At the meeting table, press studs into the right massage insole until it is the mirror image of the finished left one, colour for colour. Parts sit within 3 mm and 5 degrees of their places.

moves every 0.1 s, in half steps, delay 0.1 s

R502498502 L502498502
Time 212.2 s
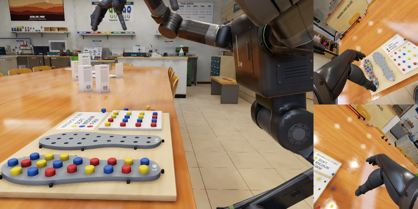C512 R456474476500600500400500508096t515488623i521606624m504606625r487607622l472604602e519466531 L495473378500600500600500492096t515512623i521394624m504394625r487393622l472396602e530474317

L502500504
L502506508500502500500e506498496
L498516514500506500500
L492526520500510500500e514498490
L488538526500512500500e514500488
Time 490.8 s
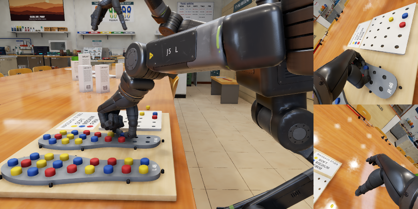C512 R456474476500600500400500508096t515488623i521606624m504606625r487607622l472604602e519466531 L479550386499600500572500430005t518467606i518440607m506455563r490457556l478459551e544489308

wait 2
L502506502t500497499i501505498
L504502502t500499500i500501500
L504500500t500501500i500499500
L502498500t500502500i500498500
L502496500t500503500i500498500
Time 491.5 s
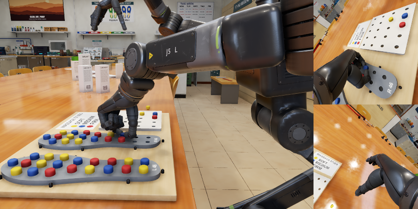C512 R456474476500600500400500508096t515488623i521606624m504606625r487607622l472604602e519466531 L479550386500600500571500430005t518467605i518440608m506455563r490457556l478459551e544489308

L502494500t500504501i500497500
L504488500
L504482502i500497500m500501504r500500503l500501502
L502476502i499498500m500500506r500501504l501502505
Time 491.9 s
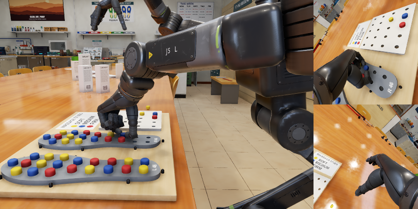C512 R456474476500600500400500508096t515488623i521606624m504606625r487607622l472604602e519466531 L479550386500600499571500430011t518472606i518436608m506455563r490457556l478459551e544489308

L502472504m500500506r500502507l500501504
L502468510500502500500t499500500m500500506
L504468524500504500500m500501505r500499503l500500502
L508474548500506500500m500501504r500500502
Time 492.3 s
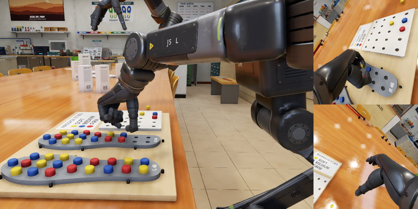C512 R456474476500600500400500508096t515488623i521606624m504606625r487607622l472604602e519466531 L479545386500600500571500430012t518472606i517434608m506456570r490459563l478460556e544488308

L513484572500506500500r500500502
L519494594500506500500r500501502l500500502e436500539
L519496608500506500500
L519496614500506500500
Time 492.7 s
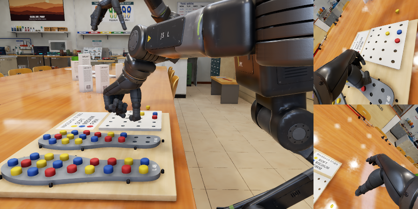C512 R456474476500600500400500508096t515488623i521606624m504606625r487607622l472604602e519466531 L481542398500600500568500427011t517472606i517434608m507457574r490459565l478460558e536488312

L519494618500506500500r500500501l501500501
L517496620500506500500e417504583
L515496620500506502500l501501501
L517494618500506502500
